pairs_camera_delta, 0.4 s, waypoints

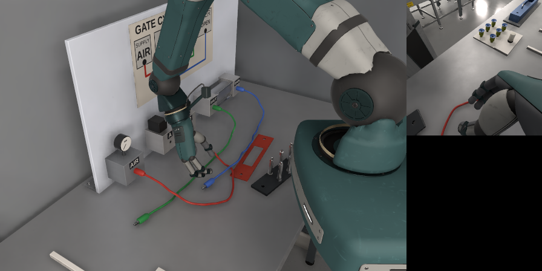R 14 68 967, 58 50 64, -22 86 -47, 34, tips 15 22 124, 21 72 125, 4 72 125. Base. Camera 713, 0 -83 -55

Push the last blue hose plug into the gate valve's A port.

position x=+19 y=+10 z=+22 rotation rx=-16.9 ry=-27.4 rz=-7.7 grip=-1 thumb thumb_x=+0 thumb_y=+0 thumb_z=+0 index index_x=-1 index_y=+0 index_z=+0 middle middle_x=+0 middle_y=+0 middle_z=+0 | base forward=+0 left=+0 turn_left=+0.0
